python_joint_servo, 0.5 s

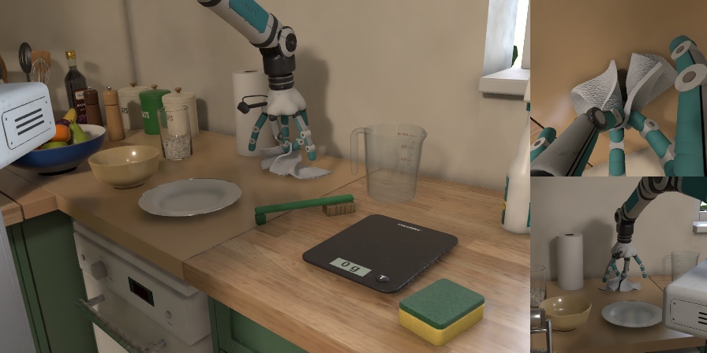R joints 38 72 48 0 54 0, 647 -452 67, 7 -6 -100, 79 -61 9, 6, tips 0 -1 145, 89 -29 145, 12 11 144, -11 11 144, -89 -29 145. Torso joints 863. Camera -507 -408 390, 95 1 -32, -1 -100 -5
arm.servo_j([0.657, 1.258, 0.845, -0.002, 0.947, 0.002])
arm.gripper.move(0.006)
arm.move_thumb(0.000, -0.001, 0.145)
arm.move_index(0.089, -0.029, 0.145)
arm.move_middle(0.012, 0.011, 0.144)
arm.move_ring(-0.011, 0.011, 0.144)
arm.move_little(-0.089, -0.029, 0.145)
torso.move(0.863)

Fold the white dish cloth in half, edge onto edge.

arm.servo_j([0.658, 1.445, 0.545, 0.001, 1.043, -0.002])
arm.gripper.move(0.019)
arm.move_thumb(0.000, 0.029, 0.117)
arm.move_middle(-0.007, -0.010, 0.126)
arm.move_ring(0.007, -0.010, 0.126)
